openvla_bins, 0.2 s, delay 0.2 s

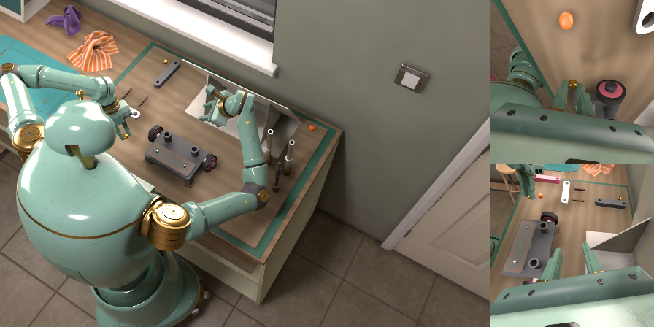R -140 -178 1536, -63 4 77, 28 -92 27, 38. L -437 -104 1602, 20 69 69, 81 -52 29, 17. Base. Camera 2248, 0 -48 -88

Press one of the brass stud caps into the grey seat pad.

128 128 128 128 128 128 88 160 138 116 130 138 147 0 128 128 128
